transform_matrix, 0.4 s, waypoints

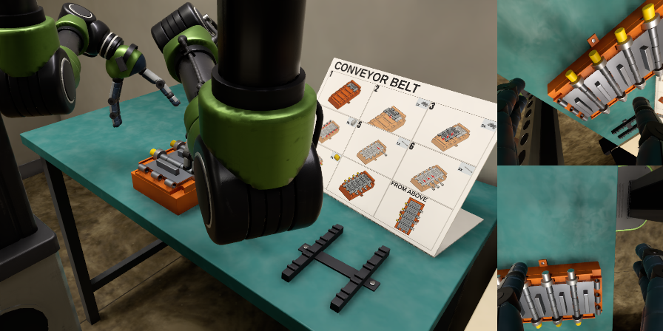R 332 84 1014, -1 0 -100, -100 1 1, 126, tips 0 -75 145, 12 74 147, -12 74 147. L 370 375 1006, 9 -34 -94, 71 -64 30, 126, tips 0 75 146, 12 -74 146, -12 -74 146. Base. Camera -155 -415 1379, 65 57 -50, 66 -75 0
right matrix: -0.008 -1.000 -0.007 0.332 -1.000 0.008 -0.002 0.084 0.002 0.007 -1.000 1.014; gripper: 0.126; thumb: 0.000 -0.075 0.145; index: 0.012 0.074 0.147; middle: -0.012 0.074 0.147
left matrix: 0.703 0.706 0.092 0.370 0.689 -0.642 -0.335 0.375 -0.177 0.299 -0.938 1.006; gripper: 0.126; thumb: 0.000 0.075 0.146; index: 0.012 -0.074 0.146; middle: -0.012 -0.074 0.146
base: 0.000 0.000 0.000

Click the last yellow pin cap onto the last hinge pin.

done
